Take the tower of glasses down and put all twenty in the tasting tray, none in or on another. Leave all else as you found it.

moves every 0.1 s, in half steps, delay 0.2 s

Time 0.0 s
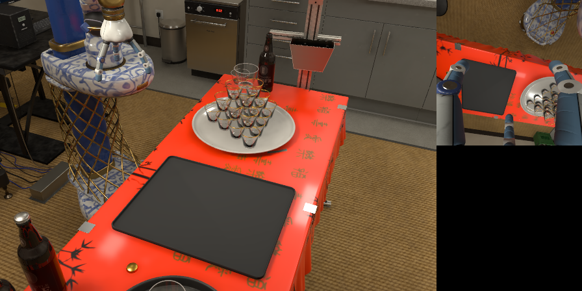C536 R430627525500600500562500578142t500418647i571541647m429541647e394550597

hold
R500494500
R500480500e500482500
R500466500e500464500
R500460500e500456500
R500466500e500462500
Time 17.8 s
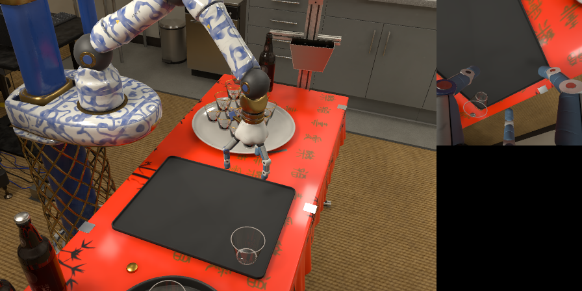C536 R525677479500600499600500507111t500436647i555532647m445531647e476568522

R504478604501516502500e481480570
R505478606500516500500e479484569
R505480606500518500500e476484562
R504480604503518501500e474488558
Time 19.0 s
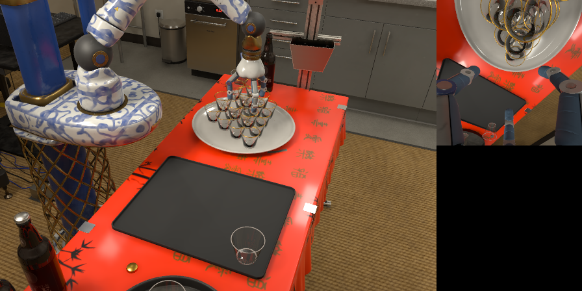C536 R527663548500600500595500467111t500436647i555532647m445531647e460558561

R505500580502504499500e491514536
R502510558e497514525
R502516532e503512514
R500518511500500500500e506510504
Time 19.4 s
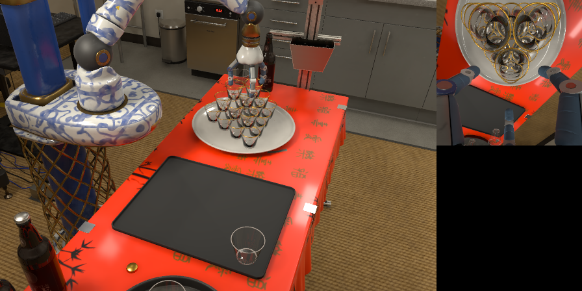C536 R528662567500600500592500462111t500436647i555532647m445531647e456561571

R500512500
hold
hold
hold
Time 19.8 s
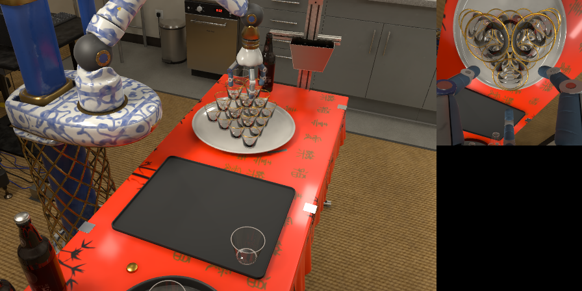C536 R528665570500600500592500461111t500436647i555532647m445531647e457563573

hold
R502514499t500505500i496498500m504498500
R503528501t500511500i492495500m509495500
R503532501t500511500i491495500m510494500
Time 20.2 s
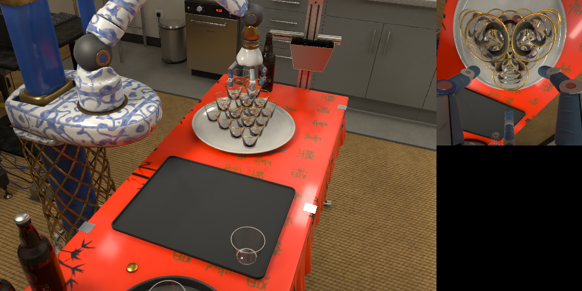C536 R528665570500600500592500462111t500436647i555532647m445531647e457563573

R502528499t500508500i491495500m510494500
R499518498t500504500i490494500m510494500
R500508500t500504500i490494500m510494500
R500502500t500505500i490494500m510494500
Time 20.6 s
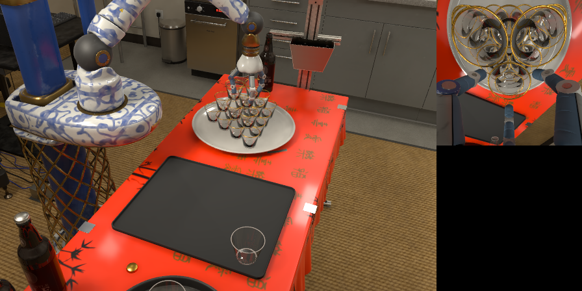C536 R529672570500600500592500461086t500448647i544526647m457525647e459566574

Rt500509500i489494500m511494500
Rt500512500i489494500m511494500
Rt500499500i500500499m511494500
Rm511494500
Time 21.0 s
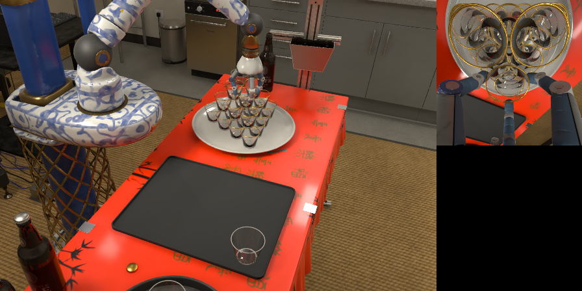C536 R529673570500600500592500462064t500454647i533521647m469517647e460566574

Rt500504499i496494498m501499499
Rt500510499i489493498m502499498
Rt500514498i484491497m505497497
Rt500513497i485490496m508495496
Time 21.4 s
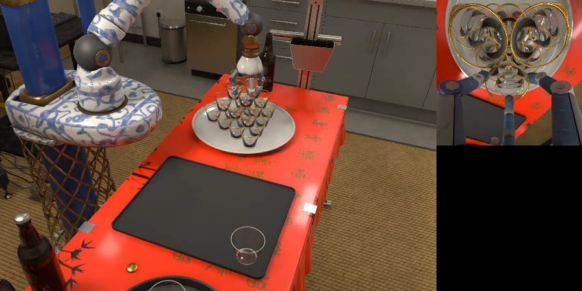C536 R529673570500600500592500462060t500454647i534521647m476514647e460566574

Ri487489496
Rt500511498i489488496
hold
R500498500
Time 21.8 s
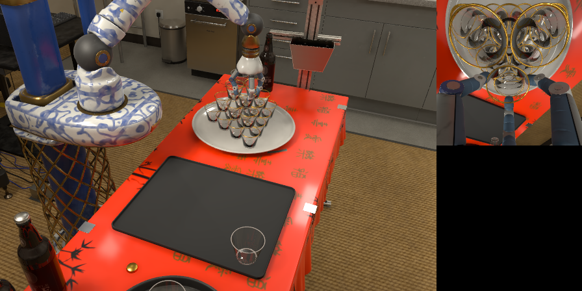C536 R529673570500600500592500462056t500457646i531522647m476514646e460566574

R499486498
R500474494
R500472470
R501478439
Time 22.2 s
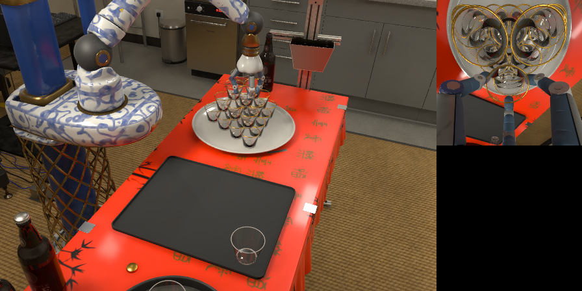C536 R529670570500600500592500462056t500456646i531521647m476513646e459565574

R501492413500498500500
R501504396500496500500e521494461
R503514391500494500500
R503518391498492501500i489488496
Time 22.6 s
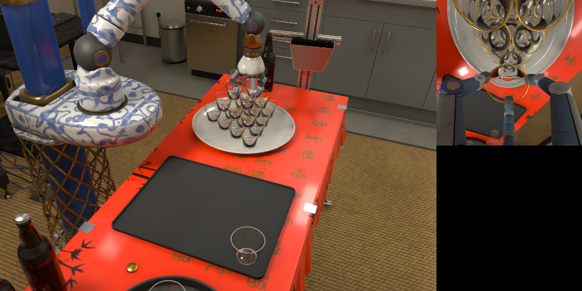C536 R529667555500600500593500463056t500456646i531521647m476513646e460562568

R501520392498492501500
R501520392500490500500
R501520392500490500500
R501520392500490500500e532516446
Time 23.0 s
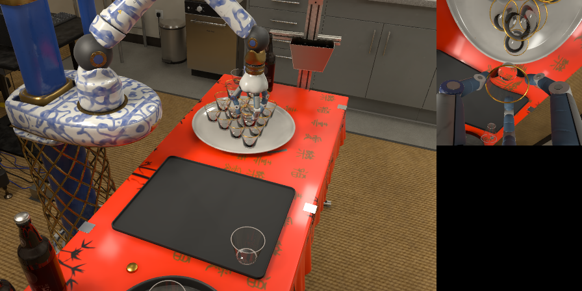C536 R529671531500600500595500468056t500456646i531520647m476513646e466562557

R502522393500490500500e532520446
R502520393498492501500e528522441
R501520392497492499500e526524437
R501520392499490498500i489488496m506496498e525528436
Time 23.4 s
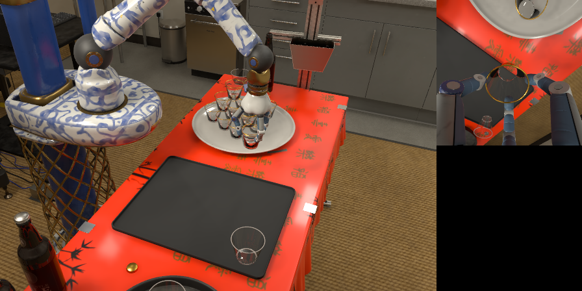C536 R530676508499600501597501476056t500456646i531520647m476513646e473566544

R502522393500490500500
R501522392500490500500
R502520393499492498500
R502522393499492498500
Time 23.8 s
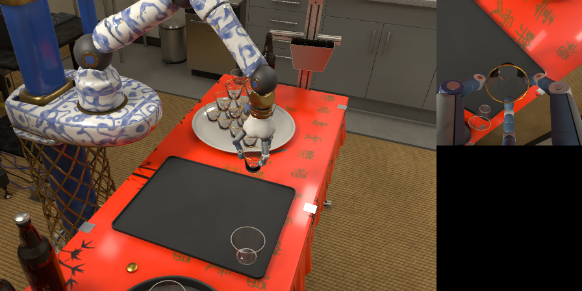C536 R531681484499600500598501483056t500456646i531520647m476513646e479572530

R502528395497490499500
R502534395497492499500
R503546402499494498500
R502558415499496498500
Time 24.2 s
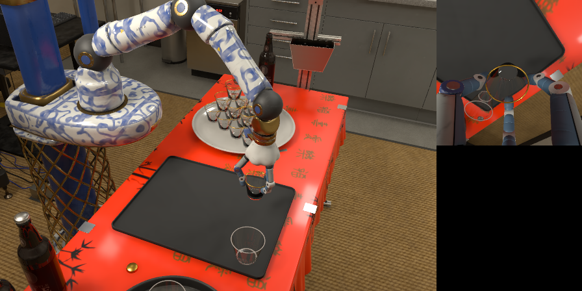C536 R531687460499600500599501490056t500456646i532520647m476513646e482582513

R502566441m505495498e505572455
R500562470e505556476
R502546488
R501528497
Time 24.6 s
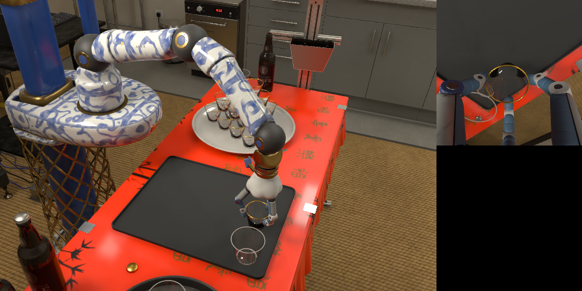C536 R531700445499600501600501492056t500456646i531520647m476513646e483598499

hold
R501506502
hold
Ri490488497m505497499
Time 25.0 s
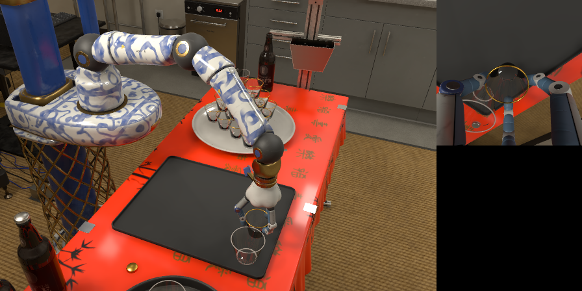C536 R531704444500600500600500492056t500456646i531520646m476513645e483603497

Rt500509499i492492498m504498499
R501504502t500503500i497497500m501499500
Rt500499500i501500500m499500500
Rt500499500i501500500
